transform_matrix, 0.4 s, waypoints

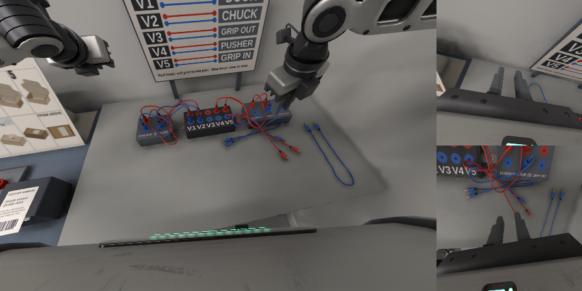R 395 -188 192, 14 -8 -99, 40 -91 13, 23. L 554 300 239, 75 13 -64, 17 -98 0, 23. Base. Head -3 57. Camera 109 -4 465, 54 -3 -84, -6 -100 0
right matrix: 0.908 0.396 0.140 0.395 0.409 -0.909 -0.083 -0.188 0.094 0.132 -0.987 0.192; gripper: 0.023
left matrix: 0.634 0.173 0.753 0.554 0.112 -0.985 0.132 0.300 0.765 0.001 -0.644 0.239; gripper: 0.023
base: 0.000 0.000 0.000
head: -0.059 1.001

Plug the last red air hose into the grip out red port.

right matrix: 0.771 0.622 -0.133 0.378 0.554 -0.760 -0.340 -0.270 -0.312 0.188 -0.931 0.136
left matrix: 0.634 0.174 0.753 0.555 0.113 -0.985 0.132 0.300 0.765 0.001 -0.644 0.238
head: -0.057 0.998
